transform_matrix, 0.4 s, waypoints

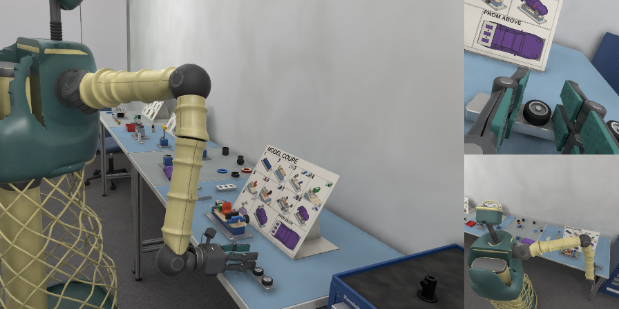R 257 -955 892, 95 -27 -16, -27 -96 0, 38. Base. Camera -467 -1650 1472, 65 71 -26, 74 -67 6
matrix: 0.151 -0.274 0.950 0.257 -0.045 -0.962 -0.270 -0.955 0.988 -0.002 -0.158 0.892; gripper: 0.038
base: 0.000 0.000 0.000

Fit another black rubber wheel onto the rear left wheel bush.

matrix: 0.152 -0.269 0.951 0.257 -0.043 -0.963 -0.265 -0.955 0.987 -0.001 -0.158 0.892; gripper: 0.020
